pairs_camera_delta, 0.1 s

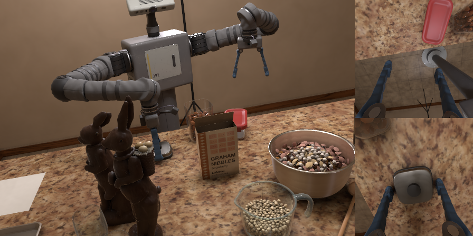R -80 122 1221, 13 90 43, 13 41 -90, 124. L 323 -195 1350, 13 89 43, -97 3 23, 124. Camera 645, -13 -89 -43

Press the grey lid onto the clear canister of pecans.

R: position x=+0 y=+1 z=+0 grip=-40
